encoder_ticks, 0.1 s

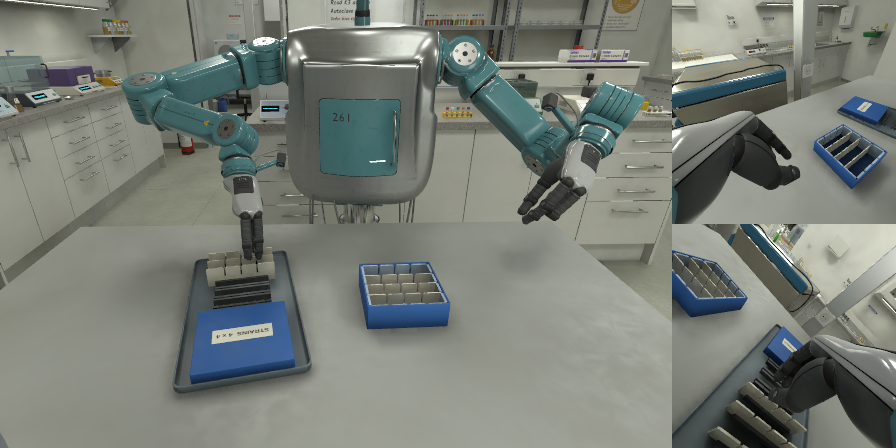R joints 77 53 -91 117 36 -56 62, 499 -173 76, 9 2 -100, 95 31 9, 11, tips 15 34 124, 21 60 126, 4 60 126. L joints 29 43 2 103 71 -84 26, 500 299 169, -9 -58 -81, -100 5 7, 5, tips 15 -32 125, 16 -61 126, 6 -43 75. Torso joints 336. Base. Camera 1146 47 438, -90 -9 -42, -10 99 0
2930,2648,1014,3383,2458,1406,2750,11,15,34,124,21,60,126,4,60,126,2383,2536,2070,3222,2861,1095,2342,5,15,-32,125,16,-61,126,6,-43,75,336,0,0,2048

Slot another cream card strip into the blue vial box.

2924,2670,1006,3382,2456,1435,2736,11,16,34,124,21,60,126,4,60,125,2384,2537,2070,3221,2862,1095,2342,6,15,-32,124,15,-61,126,6,-43,74,336,0,0,2048
